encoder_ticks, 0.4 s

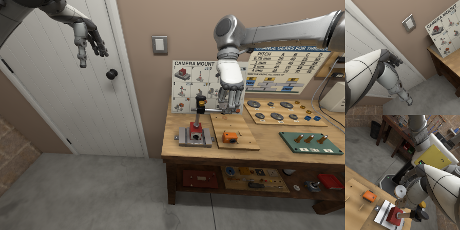R joints 111 53 -106 81 -36 105 40, 527 -163 218, 1 2 -100, -100 -3 -1, 47, tips 13 19 134, 25 82 135, 7 82 135, -11 44 71. L joints 74 69 -24 119 80 -110 58, 586 292 354, 0 0 -100, -100 0 0, 104, tips 9 10 133, 25 -112 135, 7 -113 135, -11 -113 131. Torso joints 646. Base. Camera 141 5 485, 77 4 -64, 5 -100 0
3310,2655,840,2973,1635,3247,2501,47,13,19,134,25,82,135,7,82,135,-11,44,71,2895,2828,1774,3401,2955,802,2713,104,9,10,133,25,-112,135,7,-113,135,-11,-113,131,646,0,0,2048

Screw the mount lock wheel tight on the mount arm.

3457,2572,727,3044,1438,3270,1965,47,13,19,134,25,82,135,7,82,135,-11,44,71,2897,2826,1773,3400,2956,801,2713,104,9,10,133,25,-112,135,7,-113,135,-11,-113,131,646,0,0,2048
